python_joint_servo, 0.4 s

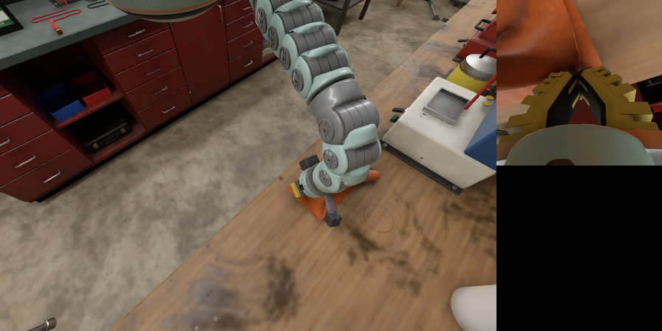R joints 95 26 -13 -2 -5 -31 -1, 341 -388 29, -13 30 -95, -91 -40 0, 0. Torso joints 737. Camera 202 -629 522, -1 52 -85, 100 2 0
arm.servo_j([1.656, 0.462, -0.233, -0.028, -0.089, -0.541, -0.020])
arm.gripper.move(0.000)
torso.move(0.737)

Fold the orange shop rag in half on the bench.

pass
